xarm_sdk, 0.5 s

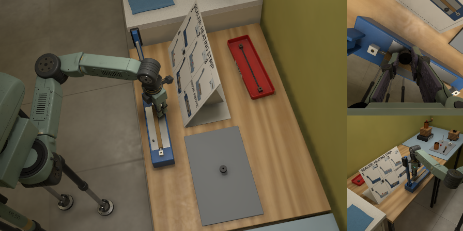R 524 368 88, -1 0 -100, 80 -60 0, 24. Base. Camera 883 -335 1351, -20 46 -86, 97 21 -12
arm.set_servo_cartesian([523.6, 368.3, 87.8, -179.8, 0.4, 52.8])
arm.set_gripper_position(168)
base.move(0.0, 0.0, 0.0)

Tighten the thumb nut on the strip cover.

arm.set_servo_cartesian([525.0, 368.6, 88.8, -179.9, 0.4, 45.6])
arm.set_gripper_position(0)
